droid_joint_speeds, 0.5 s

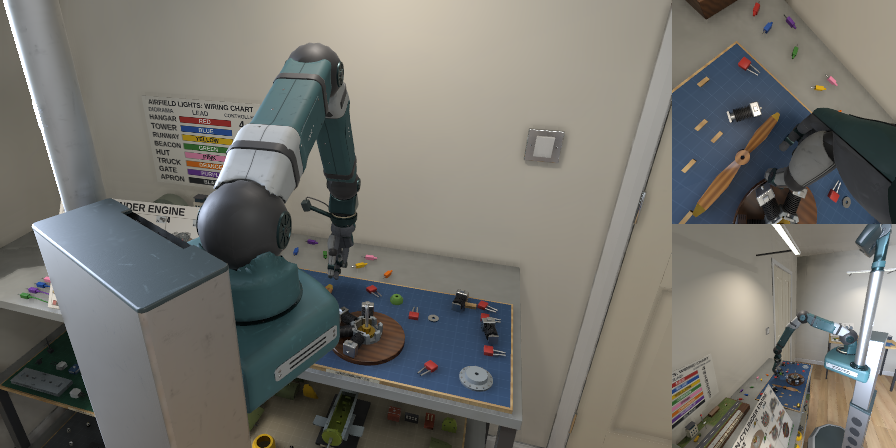R joints -27 61 89 29 5, 493 239 108, -55 -23 -80, 74 31 -59, 19, tips 15 23 124, 15 71 126, 6 43 74. Torso joints 838. Base. Camera -278 -458 794, 66 59 -47, 66 -75 -1

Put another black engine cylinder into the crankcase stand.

[-0.33, 0.22, -0.45, 0.25, -1.30, 0.80, 0.000, 0.000, 0.000, 0.000, 0.000, 0.000, 0.000, 0.000, 0.000, 0.000, 0.000, 0.000, 0.000]
